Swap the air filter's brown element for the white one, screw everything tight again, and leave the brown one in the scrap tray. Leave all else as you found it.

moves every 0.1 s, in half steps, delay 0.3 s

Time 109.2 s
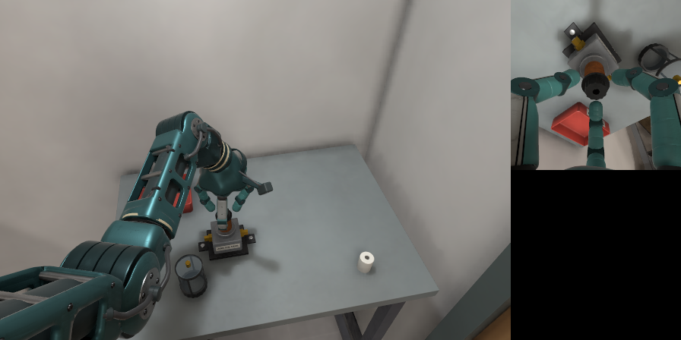C545 R481647367491600497407490466044t500470652i526515653m474515653e461582299

R501498496501614506500
R498500498500616502500
R498500500500616502500
R498500498500614500500
R498498498500614500500
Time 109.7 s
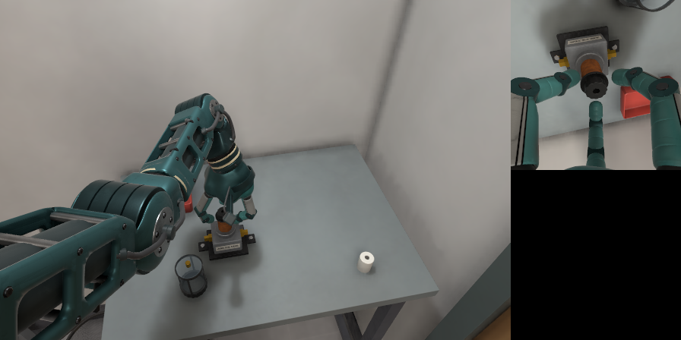C545 R481647367485598513423480561044t500470652i526515653m474515653e465572308

R498498500500614500500
R498498500500614502500
R498498500500614502500
R498502500500614500500
R498502502500614500500
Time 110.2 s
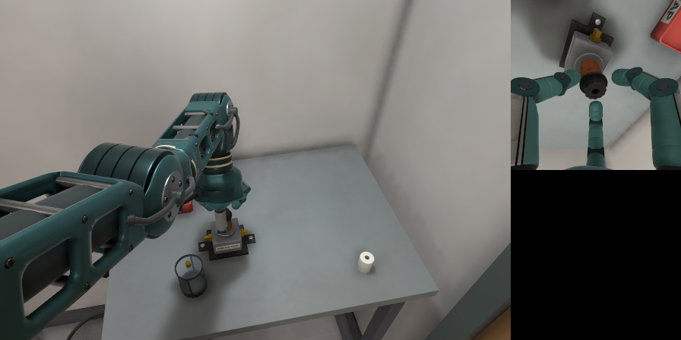C545 R480647367503598520513480597044t500470652i526515653m474515653e468565311

R500500502500614502500
R500500500500614502500
R502500502500614500500
R500500502500614500500
R500500502502614500500
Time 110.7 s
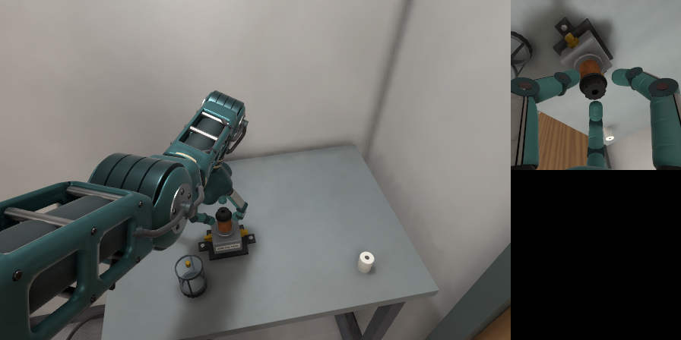C545 R480647367518598508590480539044t500470652i526515653m474515653e470571307

R500500500502614500500
R502500500500614500500
R502500502500614500500
R502500502500612498500
R502500500500614498500
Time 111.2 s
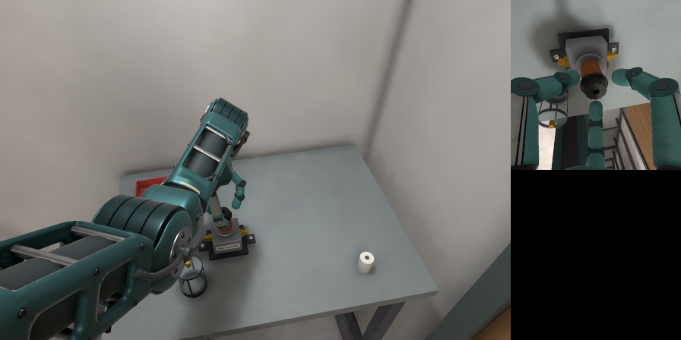C545 R481647367517598490585480452044t500470652i526515653m474515653e469579301

R502500500502606500500
R500500502502568500500
hold
R498500500500504498500
hold
